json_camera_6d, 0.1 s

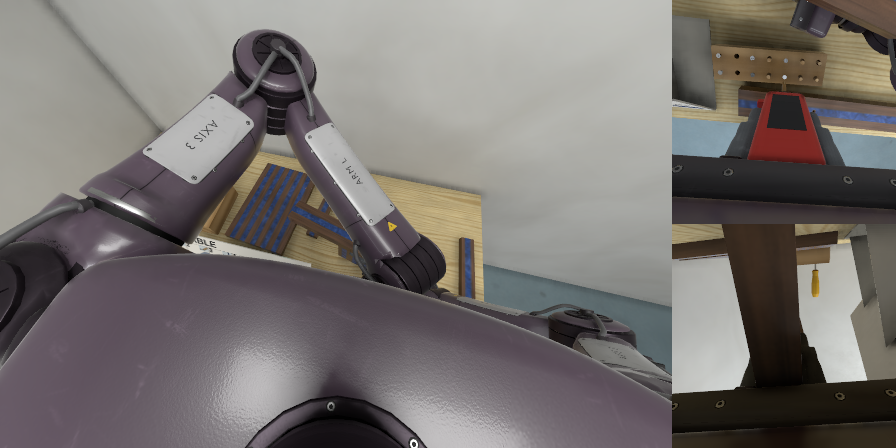R 63 82 712, -87 -44 20, -49 79 -38, 22. L 79 184 533, 0 43 90, 97 20 -10, 42. Base. Camera 790, 0 -43 -90
{"right": {"position": [0.063, 0.082, 0.712], "rotation": [-0.005, 0.428, 0.904, -0.486, 0.789, -0.377], "gripper": 0.022}, "left": {"position": [0.079, 0.184, 0.533], "rotation": [0.227, -0.880, 0.416, 0.974, 0.204, -0.100], "gripper": 0.042}, "base": [0.000, 0.000, 0.000]}

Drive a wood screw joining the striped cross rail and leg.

{"right": {"position": [0.063, 0.082, 0.713], "rotation": [-0.003, 0.435, 0.900, -0.483, 0.788, -0.382], "gripper": 0.000}, "left": {"position": [0.080, 0.183, 0.542], "rotation": [0.227, -0.880, 0.417, 0.974, 0.204, -0.100], "gripper": 0.032}, "base": [0.000, 0.000, 0.000]}
